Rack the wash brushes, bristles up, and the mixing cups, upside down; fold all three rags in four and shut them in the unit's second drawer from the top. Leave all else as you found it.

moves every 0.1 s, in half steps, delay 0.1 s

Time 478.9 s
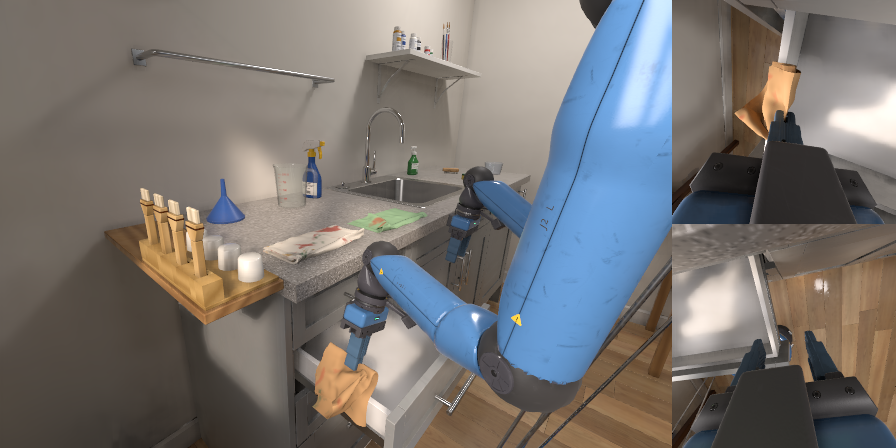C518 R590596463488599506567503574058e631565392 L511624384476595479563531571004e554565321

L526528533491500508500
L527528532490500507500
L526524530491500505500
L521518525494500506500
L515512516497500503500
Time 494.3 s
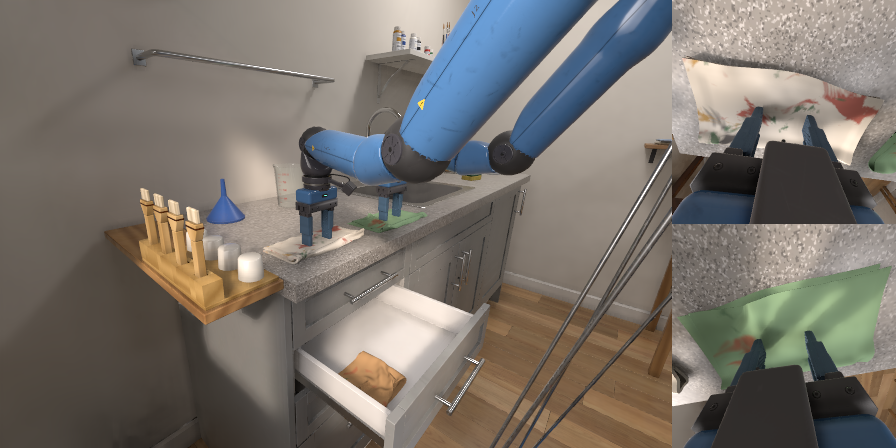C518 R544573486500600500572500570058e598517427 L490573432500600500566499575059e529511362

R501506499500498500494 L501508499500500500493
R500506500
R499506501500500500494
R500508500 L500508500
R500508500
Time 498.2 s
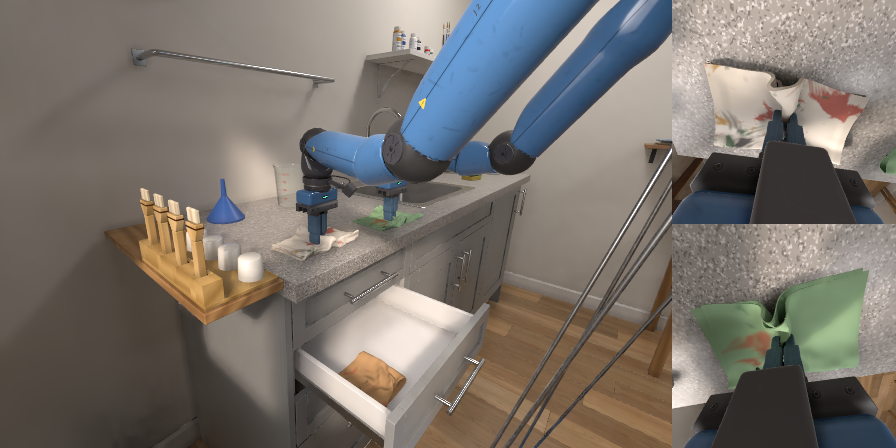C518 R544574486500600500572500570007e598517427 L490573432500600501566499575009e530511362

R501490499 L500490500497500500500
R501478499 L500480500
R501468499500498503500 L500470500
R499464499501498504500 L500464497
R499460499503498503500 L500460497501500501500
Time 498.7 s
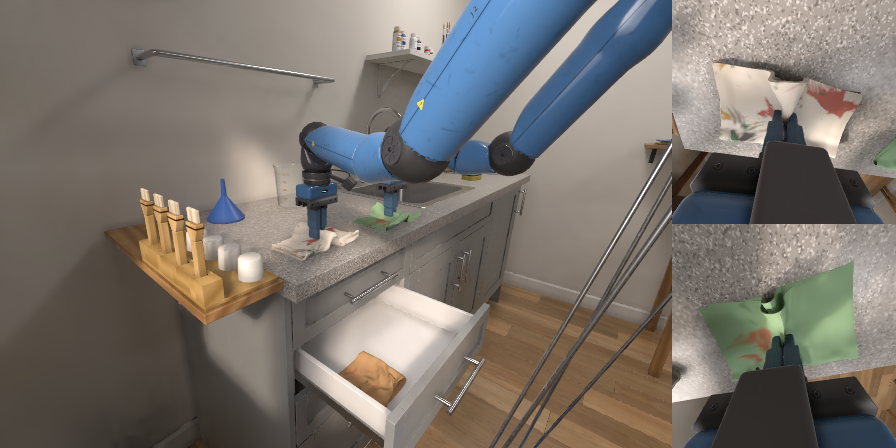C518 R544570486499600500571501570006e598518427 L490569432500600500566500575009e530511363

R497454500504498504500 L499458499503500503500
R499452501504500504500 L499456499
R500454500504500504500 L500454500503500503500
R501454499506498506500 L500454500
R501452499506498506500 L501456499501500504500
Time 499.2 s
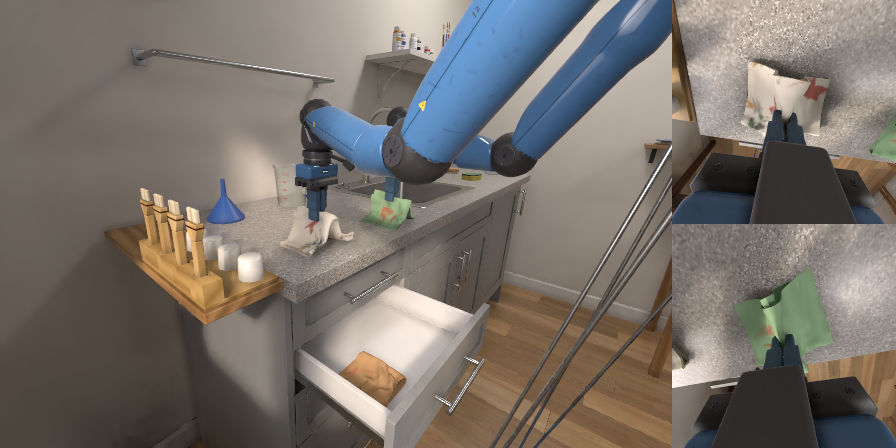C518 R543556486494600504570501571006e599518426 L490556432498600503566499575009e530511362

R501452499506498503500 L501454499503500506500
R500454500506498503500 L503456497
R500464500504500504500 L500466497501500501500
R500476500 L500478500501500501500
L500490500
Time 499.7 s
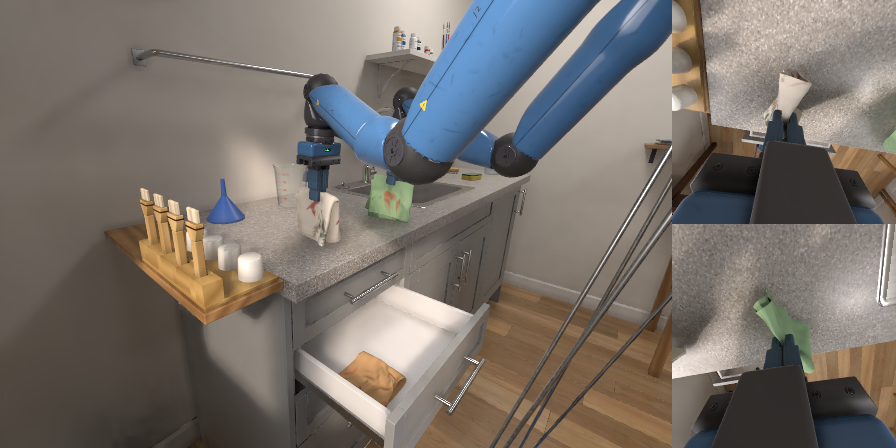C518 R544545486490599509570501572006e599518426 L490545431495600505566500575009e530511362

L500496500
R500500500
R500498500
hold
hold
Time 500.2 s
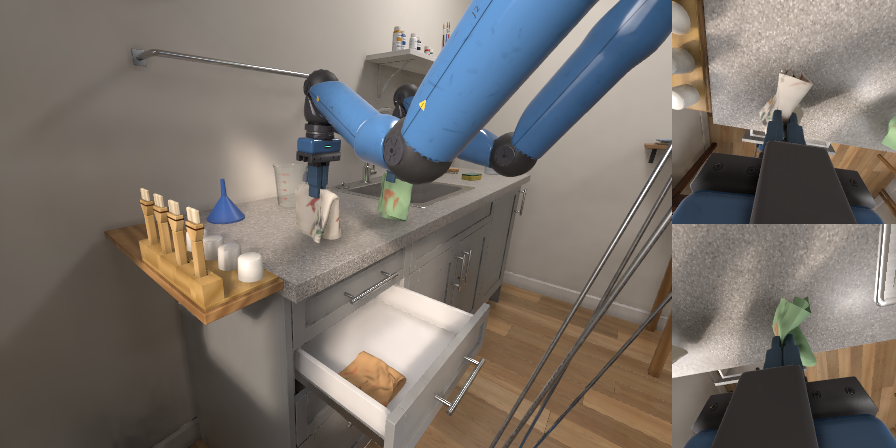C518 R544544486490599509570501572006e599518427 L490544431495600505566500575009e530511362

hold
hold
hold
hold
hold
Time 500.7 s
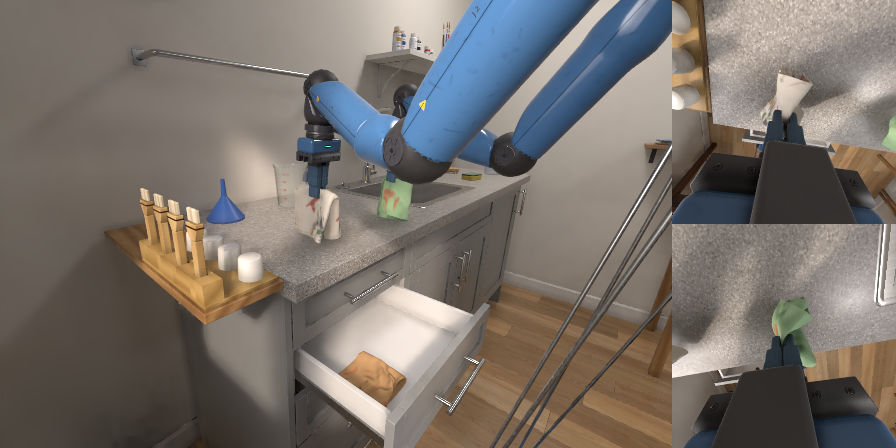C518 R544544486490599509570501572006e599518427 L490544431495600505566500575009e530511362

hold
hold
hold
hold
hold
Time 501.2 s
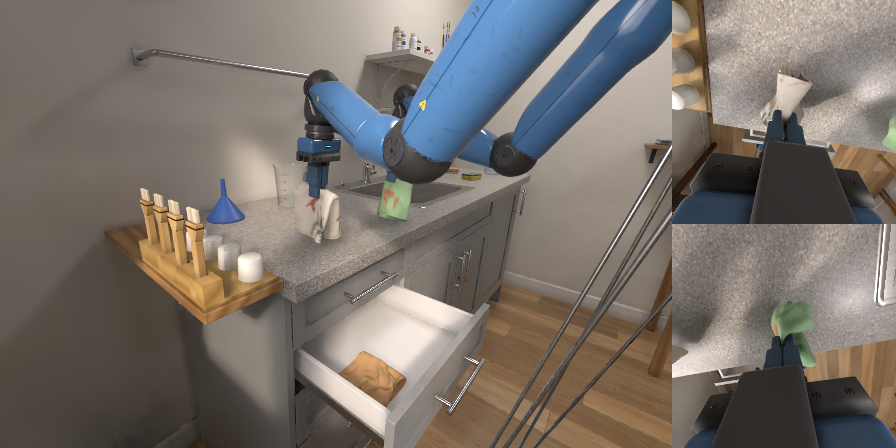C518 R544544486490599509570501572006e599518427 L490544431495600505566500575009e530511362

hold
hold
hold
hold
hold
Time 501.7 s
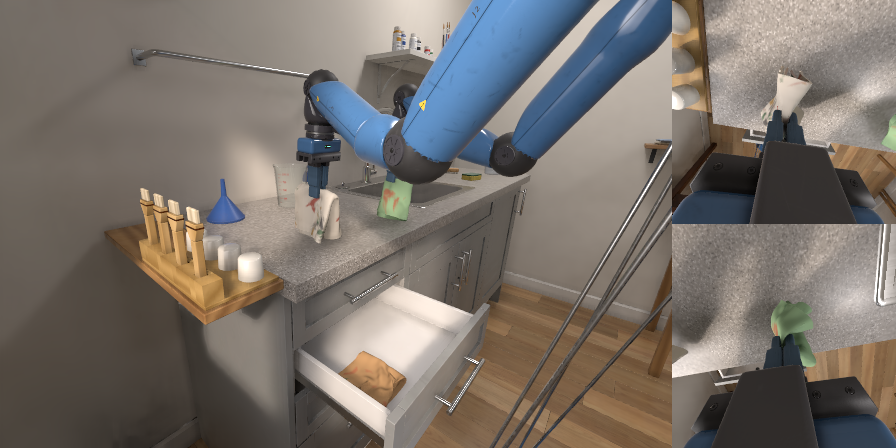C518 R544544486490599509570501572006e599518427 L490544431495600505566500575009e530511362

hold
hold
hold
hold
hold
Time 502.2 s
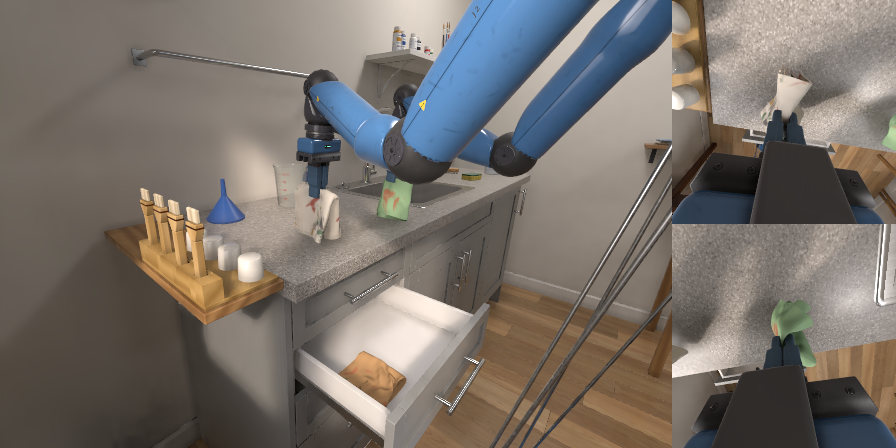C518 R544544486490599509570501572006e599518427 L490544431495600505566500575009e530511362

hold
hold
hold
hold
hold
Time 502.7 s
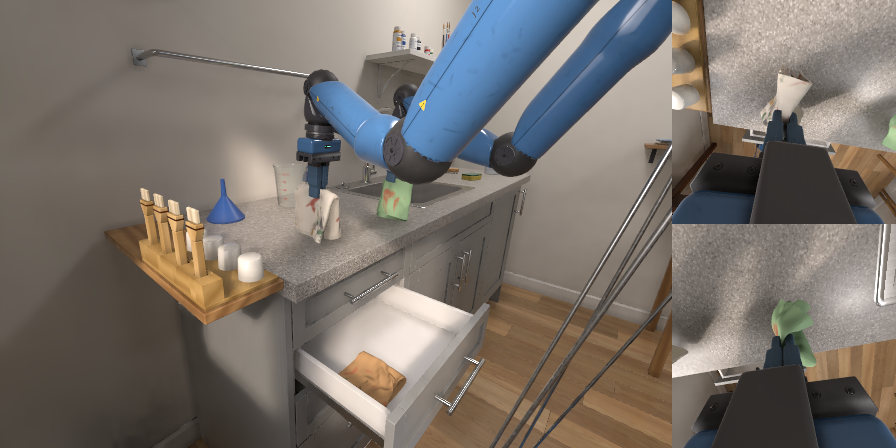C518 R544544486490599509570501572006e599518427 L490544431495600505566500575009e530511362

R511500497501498501500 L513498496503500503500
R523500492504498504500 L527500494504502504500
R537500487506498506500 L546502487504502507500
R549498481506496506500 L560500485505500509500
R554500479507496507500 L566500482508500509500
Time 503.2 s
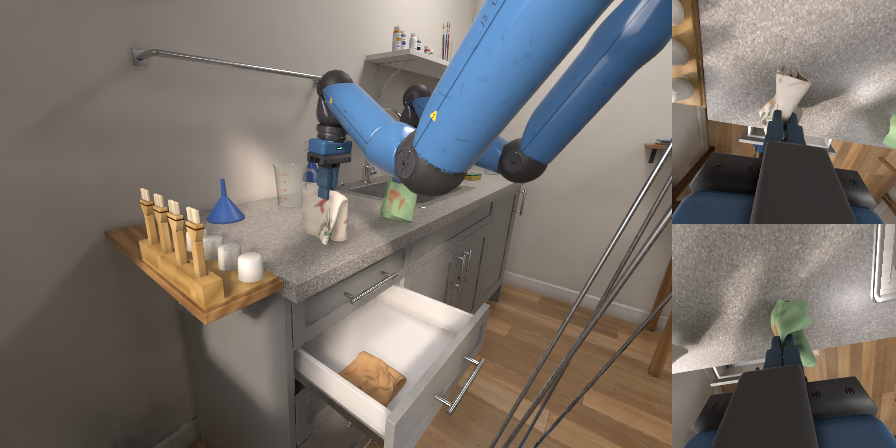C518 R551544484486598512568501573006e605522422 L499545429490599509567500574009e537516357

R554500479507498507500 L567500483508500509500
R553500480506498506500 L564502483507500507500
R554502482504498504500 L563502485504500504500
R553502480503500503500 L563502485503500503500
R551500482503500503500 L565500485503500503500
